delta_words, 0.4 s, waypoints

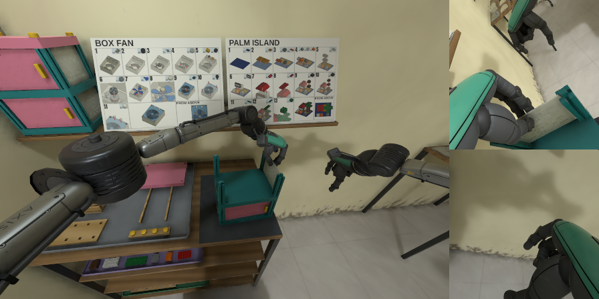R 388 435 382, -7 100 2, 29 0 96, 44, tips 15 6 125, 15 87 125, 6 43 75, -10 40 66, -21 39 60. L 175 377 409, 8 100 0, -98 8 -18, 0, tips 14 -39 124, 23 -54 125, 6 -54 125, -10 -43 56, -22 -41 51. Base. Head -6 36. Camera 1427, 0 61 79, 100 0 0

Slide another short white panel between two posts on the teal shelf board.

R right 0 open 1t500500500i500501500m500500500r500500500l500500500 L down 9t501490497i499505498m500506497r500500500l500500500 B500500500
